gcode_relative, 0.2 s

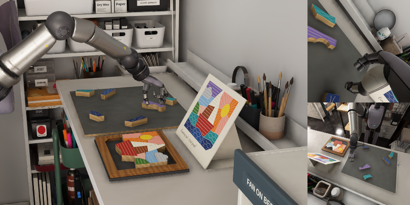R 623 -75 80, -1 1 -100, 100 2 -1, 36, tips 12 15 104, 20 64 105, 5 64 105, -8 34 56. Base. Camera 139 -1770 675, 26 91 -32, 96 -27 0

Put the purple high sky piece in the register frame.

G91 G1 X12.3 Y52.7 Z-1.0 A-0.8 B-0.1 C13.1 S36.0
